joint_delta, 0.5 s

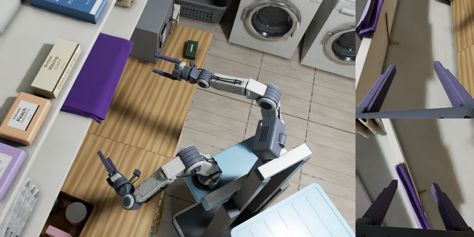R joints -38 13 94 1 -9 -68, 784 206 1370, 78 61 -13, -34 24 -91, 68. L joints 92 19 108 85 84 -18, 507 595 1260, 99 7 -14, -11 -32 -94, 78. Torso joints 739. Camera -146 737 2822, 38 -29 -88, -48 -87 8

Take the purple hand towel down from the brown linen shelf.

R494626449492229289496 L431415537664583255500
